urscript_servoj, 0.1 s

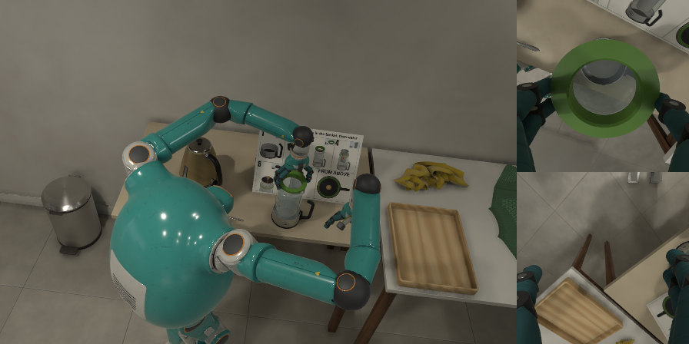R joints 121 103 -94 114 -65 97 126, 341 -381 336, 0 0 -100, 0 100 0, 126, tips 0 -75 146, 12 74 147, -12 74 147. L joints 108 24 -81 73 -78 88 41, 470 -54 224, 2 4 -100, 87 -50 0, 101, tips 0 62 146, 12 -57 146, -12 -56 147. Torso joints 486. Base. Camera -496 -711 1469, 52 45 -72, 71 -70 7
servoj([2.1048, 1.7918, -1.6424, 1.9974, -1.1402, 1.6982, 2.1927]) # right
rq_move(0) # right
set_thumb([0.000, -0.075, 0.146]) # right
set_index([0.012, 0.074, 0.147]) # right
set_middle([-0.012, 0.074, 0.147]) # right
servoj([1.8883, 0.4110, -1.4140, 1.2757, -1.3641, 1.5427, 0.7196]) # left
rq_move(51) # left
set_thumb([0.000, 0.062, 0.146]) # left
set_index([0.012, -0.057, 0.146]) # left
set_middle([-0.012, -0.056, 0.147]) # left
set_torso([0.486])
set_base([0.000, 0.000, 0.0000])

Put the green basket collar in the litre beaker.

servoj([1.8662, 0.4152, -1.4203, 1.2864, -1.3745, 1.5230, 0.7193]) # left
rq_move(81) # left
set_thumb([0.000, 0.050, 0.147]) # left
set_index([0.012, -0.047, 0.147]) # left
set_middle([-0.012, -0.047, 0.147]) # left
set_base([0.000, 0.000, -0.0001])
